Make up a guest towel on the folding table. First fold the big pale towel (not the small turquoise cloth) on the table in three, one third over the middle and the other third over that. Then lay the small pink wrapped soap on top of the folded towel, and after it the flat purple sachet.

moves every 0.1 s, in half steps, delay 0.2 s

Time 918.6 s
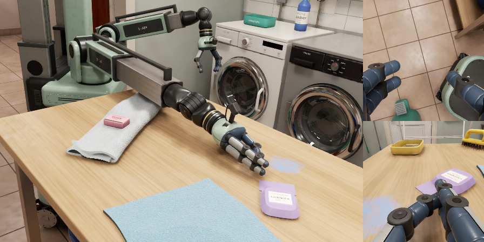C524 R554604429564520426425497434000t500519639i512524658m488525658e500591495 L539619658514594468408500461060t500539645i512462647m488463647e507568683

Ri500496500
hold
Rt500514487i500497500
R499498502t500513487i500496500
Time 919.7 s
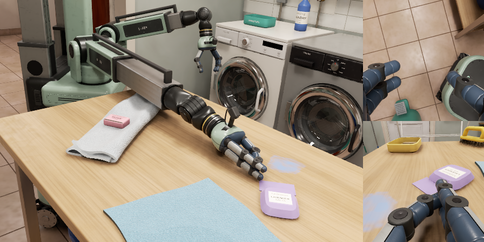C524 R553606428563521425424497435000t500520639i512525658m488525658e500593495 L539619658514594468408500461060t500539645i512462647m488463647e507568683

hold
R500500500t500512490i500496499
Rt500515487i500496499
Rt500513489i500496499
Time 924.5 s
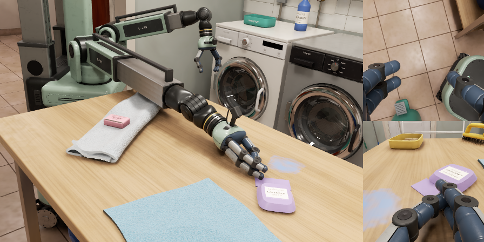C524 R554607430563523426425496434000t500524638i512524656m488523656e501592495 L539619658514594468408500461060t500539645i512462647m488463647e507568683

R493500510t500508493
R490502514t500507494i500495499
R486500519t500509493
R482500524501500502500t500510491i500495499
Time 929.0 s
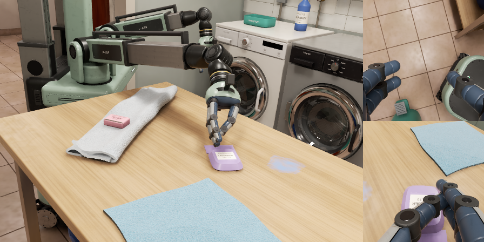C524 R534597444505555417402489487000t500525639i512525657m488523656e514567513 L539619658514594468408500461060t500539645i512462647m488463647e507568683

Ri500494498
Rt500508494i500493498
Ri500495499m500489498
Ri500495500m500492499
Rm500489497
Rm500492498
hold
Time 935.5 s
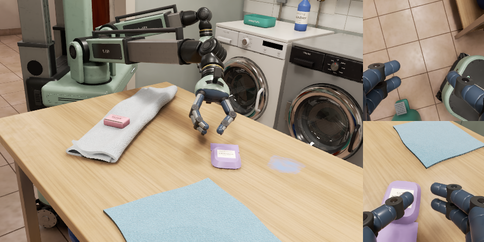C524 R522593453495556417401489499033t500474645i512524646m488524646e507564523 L539619658514594468408500461060t500539645i512462647m488463647e507568683

hold
hold
hold
R509500497498500501500t500492500i500508500m500508500
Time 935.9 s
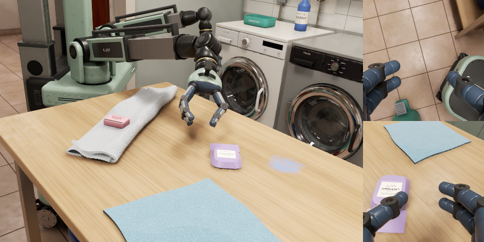C524 R519592456493556417401488501040t500471646i512528647m488528646e506563524 L539619658514594468408500461060t500539645i512462647m488463647e507568683

R521500494t500480500i500520500m500520500
R530502490495500503500t500475500i500525500m500525500
R537502488493498502500
R542504486491498501500
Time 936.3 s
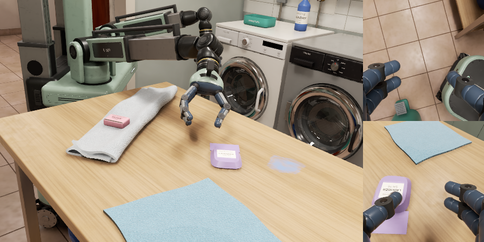C524 R521592455492555417401488501073t500454646i512544647m488544647e509564524 L539619658514594468408500461060t500539645i512462647m488463647e507568683

R543504484491498501500
R545504484491500501500t500499500
R543506484493500504500
R541510483493500504500
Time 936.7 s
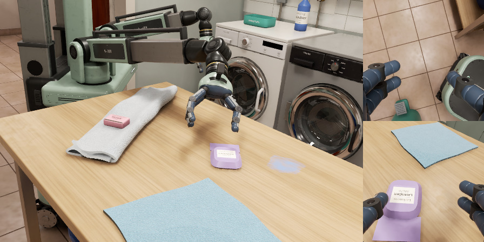C524 R528593453492551414401487501092t500445646i512554647m488553647e515566522 L539619658514594468408500461060t500539645i512462647m488463647e507568683

R537514480493498502500
R529520480494498500500
R519526479
R510528480498500501500
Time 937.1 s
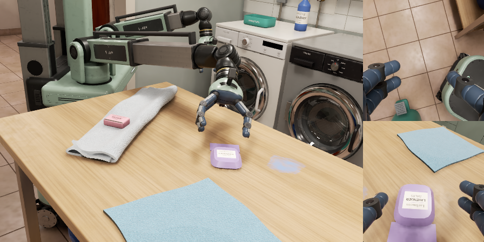C524 R534595450492548412401485501092t500445646i512554647m488554647e521570520 L539619658514594468408500461060t500539645i512462647m488463647e507568683

R503524482
hold
R500508494
hold
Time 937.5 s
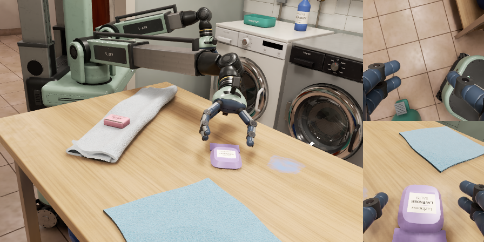C524 R535599447491547412401485502092t500445646i512554647m488554647e522574517 L539619658514594468408500461060t500539645i512462647m488463647e507568683

hold
hold
hold
R499508498
R498518493
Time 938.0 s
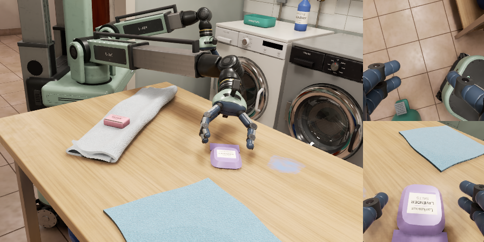C524 R535600446491547412401485502092t500445646i512554647m488554647e522574517 L539619658514594468408500461060t500539645i512462647m488463647e507568683

R497528491
R497530489
R499528489498498499500
R499522491
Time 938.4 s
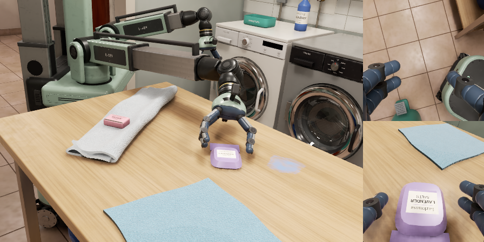C524 R535604445491547412401485502092t500445646i512554647m488554647e522578516 L539619658514594468408500461060t500539645i512462647m488463647e507568683

R499514496
hold
hold
hold
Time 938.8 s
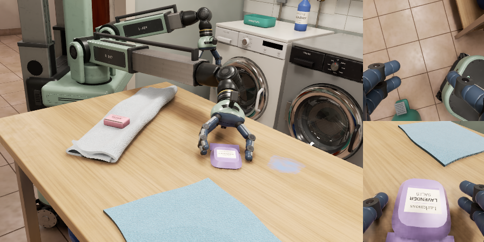C524 R535607444492546412401485501092t500445646i512554647m488554647e521581515 L539619658514594468408500461060t500539645i512462647m488463647e507568683

Rt500507500i500495500m500494500
Rt500513500i500489500m500488500
Ri500488500m500488500
Ri500488500m500488500
Rt500504500i500488500m500488500
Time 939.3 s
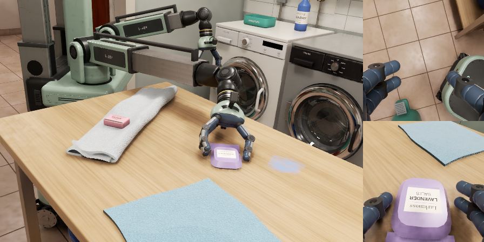C524 R535607444492546412401485501073t500455646i512545647m488544647e521581515 L539619658514594468408500461060t500539645i512462647m488463647e507568683

Rt500503500i500488500m500488500
Rt500494500i500497500m500499500
R500500500t500504499i500497499m500496499
R500502500t500514498i500493498m500490498
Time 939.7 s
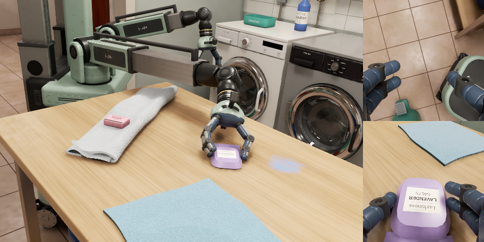C524 R535607444492546411401485501064t500454646i512534647m488537647e521581515 L539619658514594468408500461060t500539645i512462647m488463647e507568683

Rt500521497i500487497m500484497
R499504502t500518498m500483497
Rt500522496i500487497m500475495
R499502502i500490498m500474495
Rt500521496i500492499m500473495
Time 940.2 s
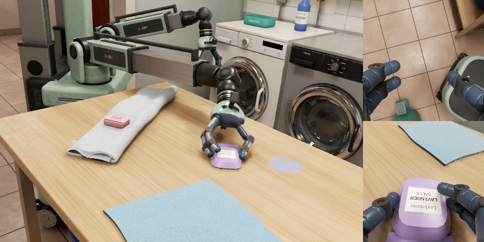C524 R535607444492546411401485501051t500461645i512522644m488537646e521581515 L539619658514594468408500461060t500539645i512462647m488463647e507568683

Ri500495500m500471494
R500502500t500520495m500471493
Rt500520495i500497499m500470493
hold
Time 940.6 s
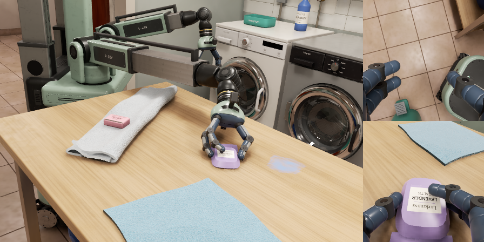C524 R535607444492546411401485501041t500465645i512512643m488535647e521581515 L539619658514594468408500461060t500539645i512462647m488463647e507568683

hold
R500498500
hold
R500494500
R499492502
R499488502
R497488503t500518495i500498500m500472492
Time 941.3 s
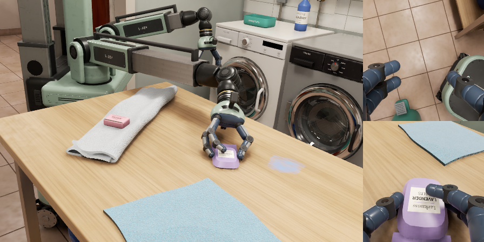C524 R535607444492546411401485501038t500467645i512511642m488533647e521580515 L539619658514594468408500461060t500539645i512462647m488463647e507568683

R497490503t500513497i500500501m500478495
R497492503t500507499i500504502m500484496
Rt500504500i500509503m500495499
Rt500492503i500517504m500515503
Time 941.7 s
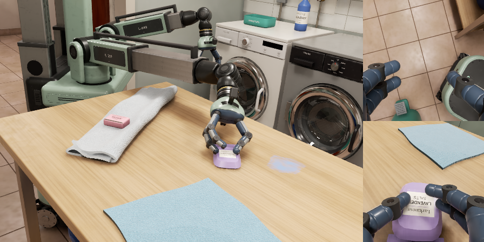C524 R534604444492546411401485501017t500479642i512511643m488515644e521579516 L539619658514594468408500461060t500539645i512462647m488463647e507568683

Rm500518504
Rm500516503
Rt500495502m500504501
R500498500t500493501i500503500m500500499
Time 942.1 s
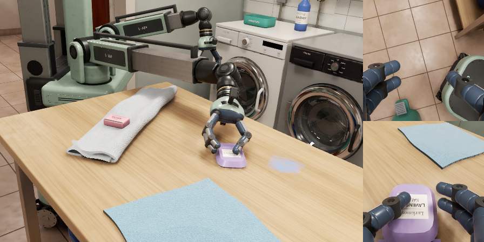C524 R534604444492546411401485501038t500474644i512526646m488531647e521578516 L539619658514594468408500461060t500539645i512462647m488463647e507568683

R500496500t500480501i500515500m500510499
R500494500t500465499i500526500m500523500
R500492500t500464497m500521500
R502492501t500471495
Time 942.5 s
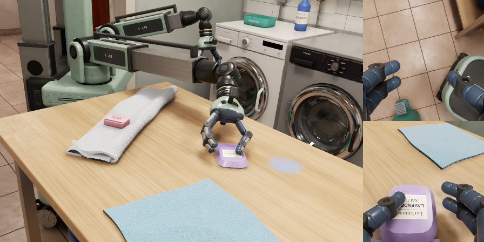C524 R534604444492546411401485501066t500457646i512540647m488540647e521578516 L539619658514594468408500461060t500539645i512462647m488463647e507568683

R502488501t500497499m500505499
R504488501t500509502
R506490502500498500500t500512503
R506492502
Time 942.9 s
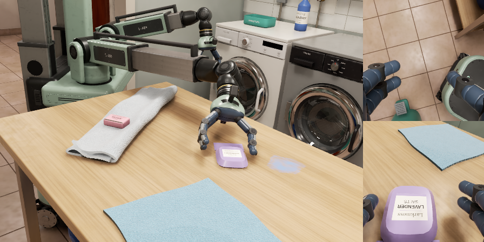C524 R534603444492546412401485501099t500438644i512553647m488553647e521577516 L539619658514594468408500461060t500539645i512462647m488463647e507568683

R506494502
R508496500500498500500
R508496500
R508494500500498500500
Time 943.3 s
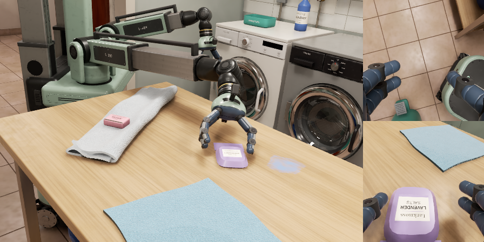C524 R535602444493546412401485500092t500445645i512553647m488554647e522576516 L539619658514594468408500461060t500539645i512462647m488463647e507568683

R508494500500498500500
R508494500500496500500
R508496500
R506496500
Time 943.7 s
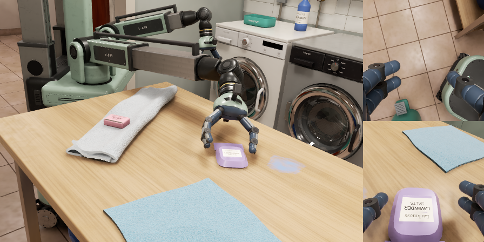C524 R537602444494546411401485499092t500445646i512553647m488554647e522576515 L539619658514594468408500461060t500539645i512462647m488463647e507568683

R504500501
R504506501
R502514501
R502518501
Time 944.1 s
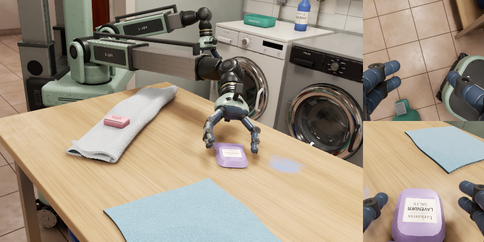C524 R538602444495546411401485498092t500445646i512553647m488554647e523576515 L539619658514594468408500461060t500539645i512462647m488463647e507568683

R499520502
R499518502
R499514502
R500510500
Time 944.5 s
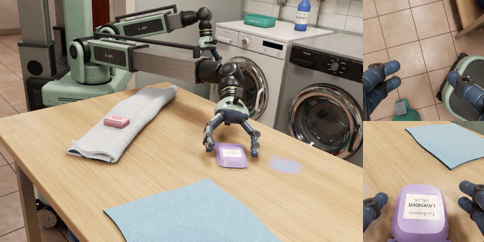C524 R538605444495546411401485498092t500445646i512553647m488554647e523579515 L539619658514594468408500461060t500539645i512462647m488463647e507568683

R500506500
hold
hold
hold
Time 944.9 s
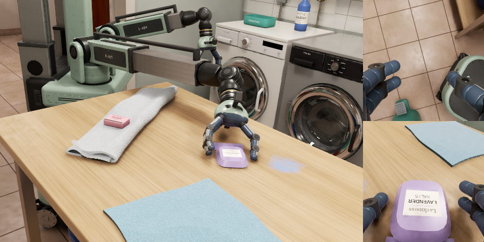C524 R538607444495546411401485498092t500445646i512553647m488554647e523580515 L539619658514594468408500461060t500539645i512462647m488463647e507568683

Rt500506500i500492500m500491500
Rt500510500i500488500m500488500
Ri500488500m500488500
Rt500508500i500488500m500488500
Rt500506500i500488500m500488500
Rt500506500i500490500m500490500
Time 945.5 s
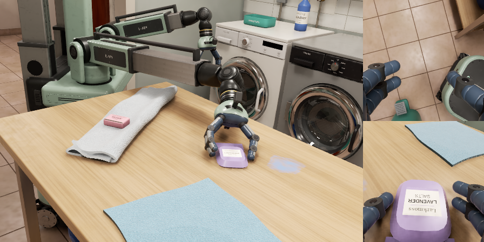C524 R538607444495546411401485498072t500454646i512542647m488542647e523581515 L539619658514594468408500461060t500539645i512462647m488463647e507568683

Rt500494500i500495500m500501500
Rt500501500i500500499m500499500
Rt500506499i500498499m500496499
Rt500512499i500495499m500492499
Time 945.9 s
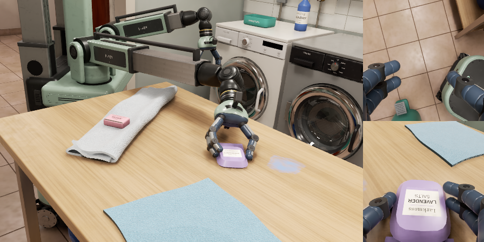C524 R538607444495546411401485498064t500454646i512532646m488538647e523580515 L539619658514594468408500461060t500539645i512462647m488463647e507568683

Rt500511499m500491499
Rt500510499i500494499m500489498
Rt500510499i500495499m500487498
hold
Rt500510499i500497500m500487498
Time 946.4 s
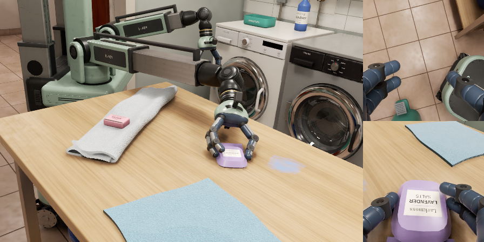C524 R538607444495546411401485498054t500460645i512525645m488537646e523580515 L539619658514594468408500461060t500539645i512462647m488463647e507568683

Rm500486498
Ri500498500
R499498504
R501498511
R501498523500502500500
R504498541500504500500
R506498556500506500500
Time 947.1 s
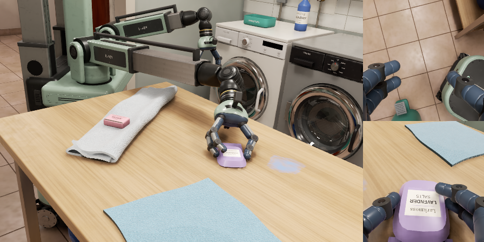C524 R538607445495546411401485498051t500461645i512523645m488535647e523580516 L539619658514594468408500461060t500539645i512462647m488463647e507568683

R506498575500510500500t500510499i500499500m500486498
R507498588500510500500
R507496600500512500500
R509498607500512500500
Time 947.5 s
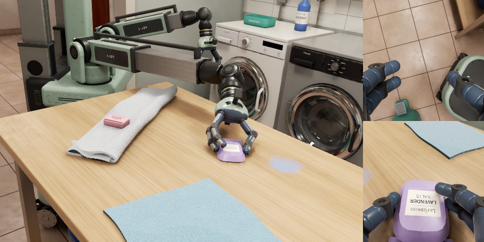C524 R539607454492546412401485501050t500462645i512522645m488535647e525581526 L539619658514594468408500461060t500539645i512462647m488463647e507568683

R510498610500514500500
R508498611500514500500
R508498611502514501500
R508498611502514501500t500509499i500499500m500486498
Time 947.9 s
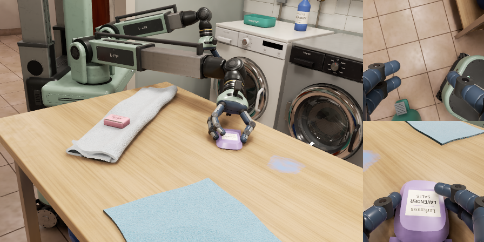C524 R540607470486546412401485508049t500463645i512522645m488535647e528581540 L539619658514594468408500461060t500539645i512462647m488463647e507568683

R510498612500514500500
R510498612500514500500
R508498611499514502500
R508498609499512502500
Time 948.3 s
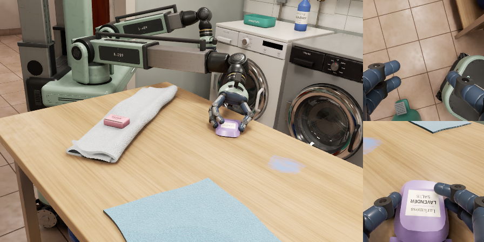C524 R541607488480546414402485515048t500463645i512521645m488534647e532581555 L539619658514594468408500461060t500539645i512462647m488463647e507568683

R508498605500512500500
R508498597500512500500
R508498584500510500500
R506498569502508501500
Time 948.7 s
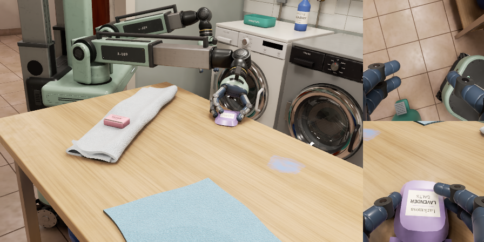C524 R542607505474546415403485521047t500463645i512521645m488534647e535581568 L539619658514594468408500461060t500539645i512462647m488463647e507568683

R504498554502508501500
R503498539
hold
hold
